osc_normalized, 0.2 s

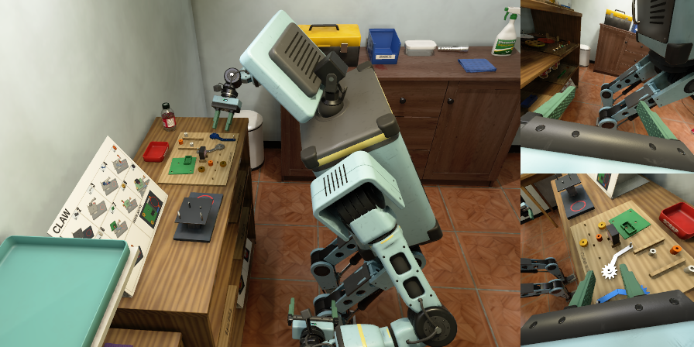R 491 -407 940, 24 70 -68, 95 -33 1, 44. L 166 287 753, -8 -96 -27, -100 8 1, 110. Base. Camera 260 990 1839, 5 -77 -63, -100 -2 -4

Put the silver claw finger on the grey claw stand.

[-0.019, 0.001, -0.031, 0.000, 0.000, 0.035, 0.19, 0.000, 0.000, 0.000, 0.000, 0.000, 0.000, -1.00, 0.000, 0.000, 0.000]
